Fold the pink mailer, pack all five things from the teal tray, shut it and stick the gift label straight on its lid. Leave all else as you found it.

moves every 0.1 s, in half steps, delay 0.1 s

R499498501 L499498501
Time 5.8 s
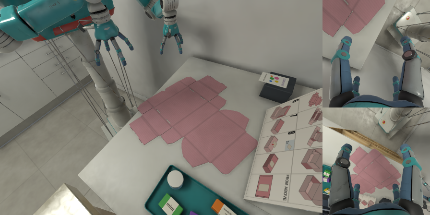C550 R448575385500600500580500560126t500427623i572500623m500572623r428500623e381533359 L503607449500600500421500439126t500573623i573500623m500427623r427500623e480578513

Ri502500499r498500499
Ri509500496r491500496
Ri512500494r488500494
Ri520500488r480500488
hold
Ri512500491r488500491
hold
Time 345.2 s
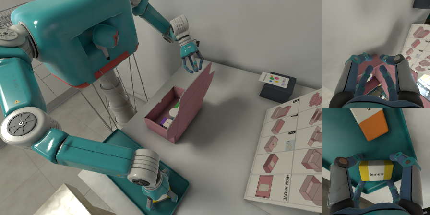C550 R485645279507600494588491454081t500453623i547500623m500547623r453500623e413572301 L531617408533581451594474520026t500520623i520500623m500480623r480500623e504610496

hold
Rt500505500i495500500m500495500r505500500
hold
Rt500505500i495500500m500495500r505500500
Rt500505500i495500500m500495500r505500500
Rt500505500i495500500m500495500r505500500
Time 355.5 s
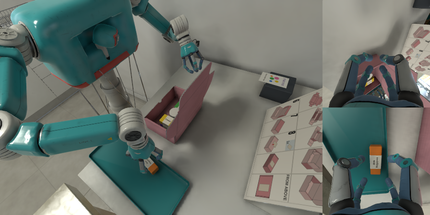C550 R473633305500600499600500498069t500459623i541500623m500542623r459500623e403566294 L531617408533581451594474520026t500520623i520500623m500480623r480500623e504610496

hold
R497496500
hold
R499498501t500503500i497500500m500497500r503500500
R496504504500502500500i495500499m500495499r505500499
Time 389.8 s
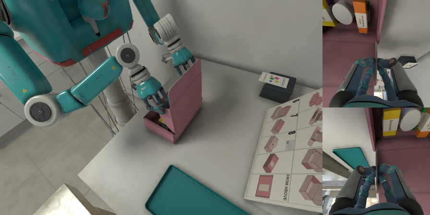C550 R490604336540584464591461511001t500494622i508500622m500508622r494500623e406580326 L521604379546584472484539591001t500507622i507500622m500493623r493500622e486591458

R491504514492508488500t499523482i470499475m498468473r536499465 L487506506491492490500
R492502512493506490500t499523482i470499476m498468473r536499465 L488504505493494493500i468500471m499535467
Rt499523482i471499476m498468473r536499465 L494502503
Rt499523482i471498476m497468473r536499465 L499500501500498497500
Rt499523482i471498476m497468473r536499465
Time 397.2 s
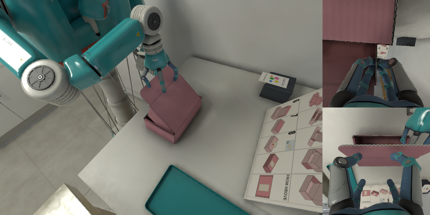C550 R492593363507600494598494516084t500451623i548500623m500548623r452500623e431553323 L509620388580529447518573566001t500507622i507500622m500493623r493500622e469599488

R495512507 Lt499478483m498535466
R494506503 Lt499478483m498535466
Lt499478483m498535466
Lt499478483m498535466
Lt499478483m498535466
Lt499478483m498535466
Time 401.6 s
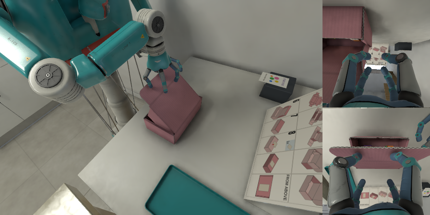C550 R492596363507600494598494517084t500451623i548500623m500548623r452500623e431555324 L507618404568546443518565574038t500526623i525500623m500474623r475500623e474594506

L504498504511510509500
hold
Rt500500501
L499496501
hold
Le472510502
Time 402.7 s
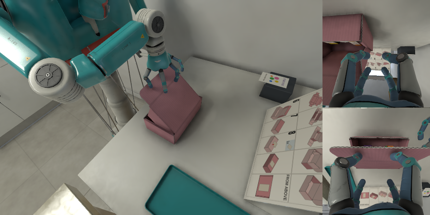C550 R492596363507600494598494517084t500451624i548500623m500548623r452500623e431555324 L508618405562554443519561577040t500527623i527500623m500473623r473500623e460597506

hold
hold
hold
hold
Ri501500500
L500496503501502501500t500501500i501500500m500499500r499500500
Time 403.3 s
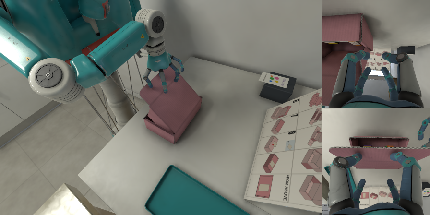C550 R492596363507600495598494517084t500452623i548500623m500548623r452500623e431555324 L508618405562553443519561577040t500527623i527500623m500473623r473500623e456597505

L503496506505506506500
L505496509512510510500t500503500i503500500m500497500r497500500
L507496510516514515500i502500500m500498500
L508496512518516516500t500504500i504500500m500496500r496500500
L508498512516516518500
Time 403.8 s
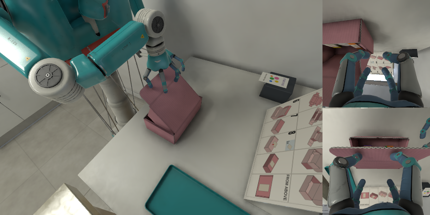C550 R492596363507600495598494516084t500452623i548500623m500548623r452500623e431555324 L509618406554562443520556580045t500529623i529500623m500471623r471500623e465596506

L507496507513512515500
Ri502500500 L504496504507506507500
hold
hold
hold
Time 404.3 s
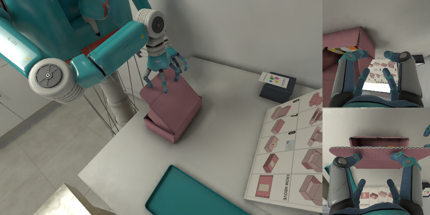C550 R492596363507600495598493516084t500452623i549500623m500548623r452500623e431555324 L510619408542572445522551583050t500532623i532500623m500468623r469500623e475593507

L497496500e482508495
Le451518485
Le430522477
Le426522470
Le426518467
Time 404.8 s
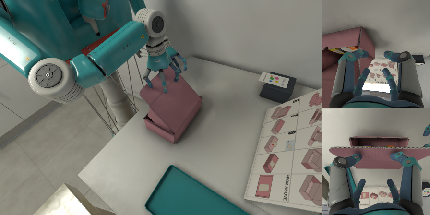C550 R492596363508600495598493516084t500452623i549500623m500548623r452500623e431555324 L510619408542572445522551583050t500532623i532500623m500468623r469500623e462597503

Le427514461
Le428510457
Le441506462
hold
hold
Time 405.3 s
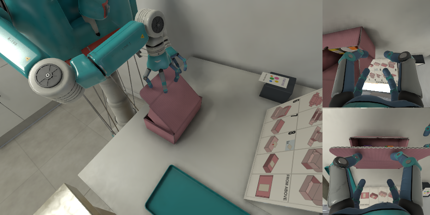C550 R492596363507600495598493516084t500452623i549500623m500548623r452500623e431555324 L510619408542572445522551583050t500532623i532500623m500468623r469500623e447600494

hold
hold
L501496504506506503500t500501500i501500500m500499500r499500500
Ri501500500 L505498506509510510500t500505500i505500500m500495500r495500500
L513500502504512516500t500507500i507500500m500493500r493500500e537502496
L517506498493510520500t500504500i504500500m500496500r496500500
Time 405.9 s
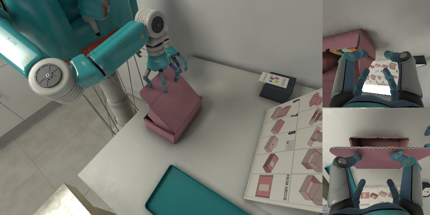C550 R492596363508600495598493516084t500452623i549500623m500548623r452500623e431555324 L511619408538575446524548584053t500533623i533500623m500467623r467500623e450600494

L519508494484506520500t500509500i509500500m500491500r490500500
L520508490477502519500t500504500i504500500m500496500r495500500
L519508488475500517500t500511500i512500500m500488500r488500500
L517506489477500516500t500503500i504500500m500496500r496500500
L517506489474500516500t500510500i511500500m500489500r490500500
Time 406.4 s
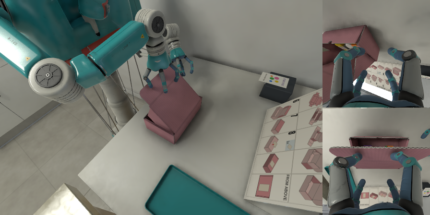C550 R492596363507600495598494516084t500452623i549500623m500548623r452500623e431555324 L515622406522571433518564575072t500543623i542500623m500458623r457500623e457600494

Ri500500501 L518508487472500517500t500503500i504500500m500496500r496500500
L518508487475500517500t500511500i511500500m500489500r489500500
L519508488475500517500t500504500i503500500m500496500r496500500
L516508488472500517500t500511500i511500500m500489500r489500500e510502491
L516506488474498516500t500504501i503500500m500497500r497500500
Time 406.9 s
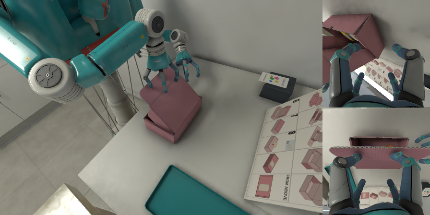C550 R492595363507600495598493516084t500452623i549500624m500548623r452500623e431555324 L521625402510554417504584555095t500555623i554500623m500446623r446500624e462599494

L512504489481498512500t500510500i510500500m500490500r490500500
Ri501500499 L509502495490500507500t500511500i512500500m500488500r488500500
L503498497496500504500t500508500
L500496500499500501500t500506499m500494499r494500499
Lt500501500
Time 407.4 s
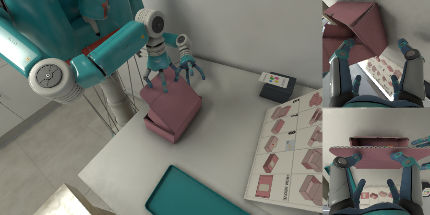C550 R492596363507600495598494516084t500452623i549500623m500548623r452500623e431555324 L523626399507544410497590544123t500568623i568500624m500432624r432500624e463600493

Lt500501500
hold
L499498496
L498500491
L499502490
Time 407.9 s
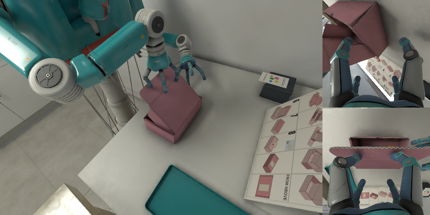C550 R492596363507600495598494516084t500452623i549500623m500548623r452500623e431555324 L523626399507544410497590544126t500570623i570500624m500430623r431500623e463600492

L499502490
L499502490
L499502490
L500502492
L502502490
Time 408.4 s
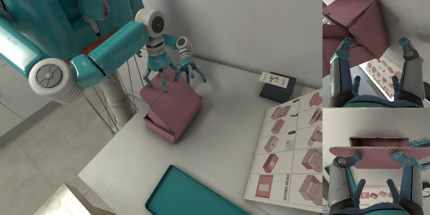C550 R492596363507600495598494516084t500452623i549500623m500548623r452500623e431555324 L523628396507544410497590544126t500570623i570500624m500430623r431500623e464600490

Ri500500501 L502500490
L499500490
L499502490
L500502492
L500500492
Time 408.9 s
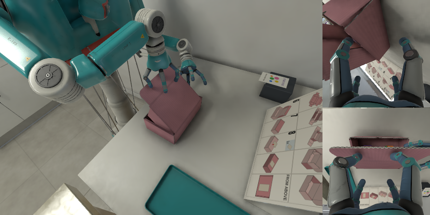C550 R492595363507600495598493516084t500452623i548500624m500548623r452500623e431555324 L524629393507544410497590544126t500570623i570500624m500430623r431500623e465600487

L499500490
Ri501500500 L499500490
hold
Ri501500499
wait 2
L500498500
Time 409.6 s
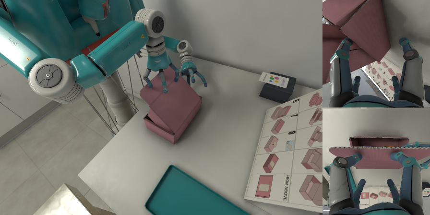C550 R492596363507600495598494516084t500452623i549500623m500548623r452500623e431555324 L524630391507544410497590544126t500570623i570500624m500430623r431500623e465600486

L500502500
L499504501
L499504501
L499504501
L499504501
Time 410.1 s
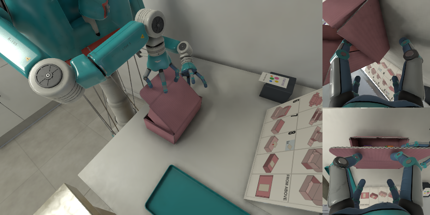C550 R492596363507600495598494516083t500452623i549500623m500548623r452500623e431555324 L524631391507544410496590544126t500570623i570500623m500430623r431500623e466600486

Ri501500501 L499506501
hold
Li499500500
Li498500500
Ri501500500
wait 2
R499500501
R494502503 L499504501
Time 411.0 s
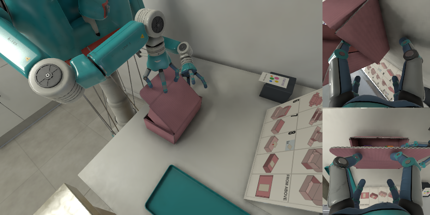C550 R492596363508600495598493516083t500452623i549500623m500548623r452500623e431555324 L524632391506544410496590543126t500570623i570500623m500430623r431500623e466600485

R493504504
R494506505
R494506505 Li498500501
R494506505 L498504504
R494506505
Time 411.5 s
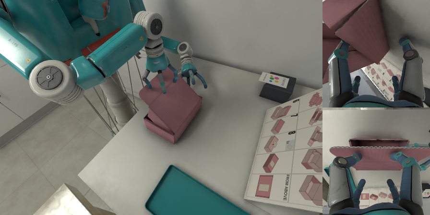C550 R491597364508600495598493517083t500452623i548500623m500548623r452500623e430556324 L524632391506544410495590543126t500570623i570500623m500430623r431500623e466600485

R493506504499500499500
R491506505
R493506504499500499500i502500499 Li497500501
R494508505499500499500
R496508504499500499500
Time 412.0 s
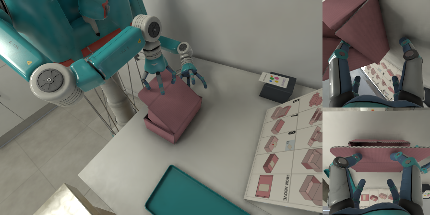C550 R489600365509599494598492516083t500452623i548500623m500548623r452500623e429558324 L524632391506544410495590543126t500570623i570500623m500430623r431500623e466600485

R496510504499500499500
R496510504497500497500t500500501
R497510503497500497500i501500501 L500506503
R497510503497500497500
R497512503497500497500t500499500
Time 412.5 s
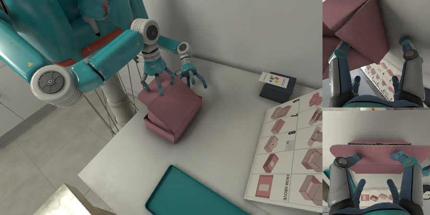C550 R488603366510599492598491516084t500452623i549500623m500548623r452500623e428560324 L524632391506544410495590543126t500570623i570500623m500430623r431500623e466600485

R497514500
R500514497 L500504503i497500502
R500514497497500497500
R502514496 Li496500502
R502514496
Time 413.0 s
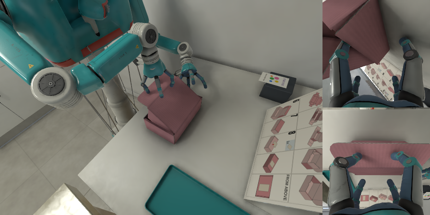C550 R488605367512599492598489517084t500451623i550500623m500548623r452500623e427561324 L524632391506544410495590543126t500570623i571500623m500430623r431500623e466600485

R503514497i499500501
R503512497497502497500
Ri498500501
Rt500501500 Li495500501
R503502497497500500500i497500501
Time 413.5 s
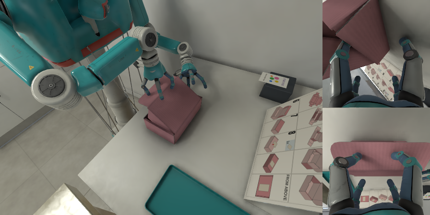C550 R488608366513599492598489517084t500451623i551500623m500548623r452500623e426562324 L524632391506544410495590543126t500570623i570500623m500430623r431500623e466600485

hold
Ri496500501
hold
R501502499
R500506500494502497500i495500501
R499512501495502494500
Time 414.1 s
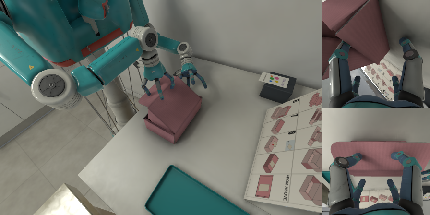C550 R488608366513599492598489517084t500451623i550500623m500548623r452500623e426562324 L524632391506544410495590543126t500570623i569500623m500430623r431500623e466600485

R499512501495500494500
R497512500493500495500i496500500
R499514499i497500500
R502516496496500498500
R503514494496500498500
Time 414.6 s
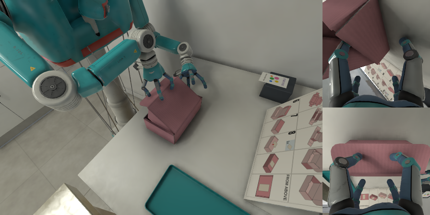C550 R488611367517598489597485517084t500452623i547500623m500548623r452500623e425564324 L524632391506544410495590543126t500570623i570500623m500430623r431500623e466600485

R503514494i499500500
R505514493i500500501
R505514493496500498500
R505512493
R506510492497502500500i500500501
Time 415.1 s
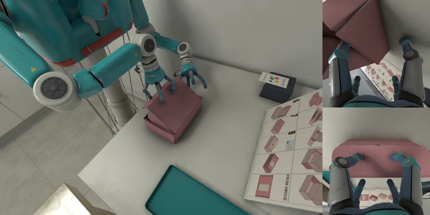C550 R488614366519597488597484518084t500452623i548500623m500548623r452500623e424565325 L524632391506544410495590543126t500570623i570500623m500430623r431500623e466600485

R507510493 Li497500502
R509510495
R510510493i499500500
R509508492499500501500 Li496500502
R509508492
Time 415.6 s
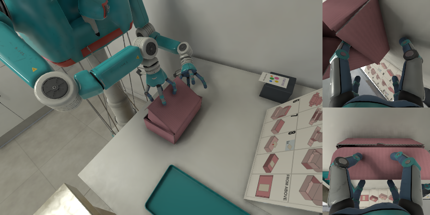C550 R490616365518597487597484517085t500452623i549500624m500549623r451500623e425565325 L524632391506544410495590543126t500570623i570500623m500430623r431500623e466600485

R509508492500502503500
R507506493 Li495500501
Rm500498500
R503504497500500500500
Ri498500499r502500500
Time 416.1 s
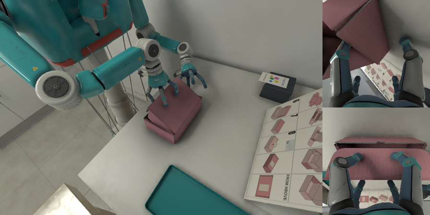C550 R491617364517598487597485517086t500451623i549500623m500550623r450500623e425564326 L524632391506544410495590543126t500570623i570500623m500430623r431500623e466600485

Rm500497500
R503502494
R505502493m500497501
R506504492
R507504493m500497501r502500500
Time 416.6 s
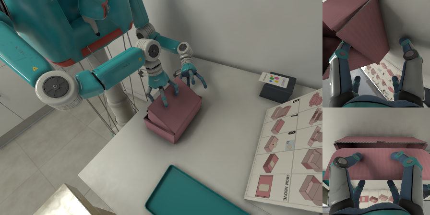C550 R492617364517598488597485517086t500451623i550500622m500550623r451500623e425564326 L524632391506544410495590543126t500570623i569500623m500430623r431500623e466600485

R506502492i497500501
R508502490
Rm500497500
Rt500502500m500497500 Li497500501
Ri497500500r500500501
